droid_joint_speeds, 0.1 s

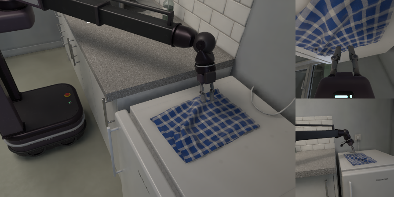R joints 58 300 300 -13 -70 51, 624 -992 930, 0 -40 -92, 96 -26 11, 19. Torso joints 609. Camera 152 -1450 1473, 34 67 -66, 90 -43 3

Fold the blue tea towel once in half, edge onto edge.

[0.07, -0.017, -0.017, -0.08, -0.10, -1.79, 0.73, 0.000]
